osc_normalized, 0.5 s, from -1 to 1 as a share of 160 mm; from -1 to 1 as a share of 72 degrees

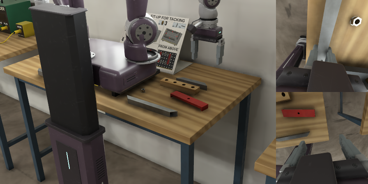R 244 -347 1118, -1 0 -100, 0 -100 0, 94. L 134 493 890, 0 0 -100, 100 -2 0, 25. Base. Camera -872 -970 1603, 68 59 -44, 64 -77 -5

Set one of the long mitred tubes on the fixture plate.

[-0.001, -0.002, 0.000, -0.002, 0.000, 0.000, -1.00, 0.079, -0.059, 0.562, 0.000, 0.000, 0.000, 1.00, 0.000, 0.000, 0.000]
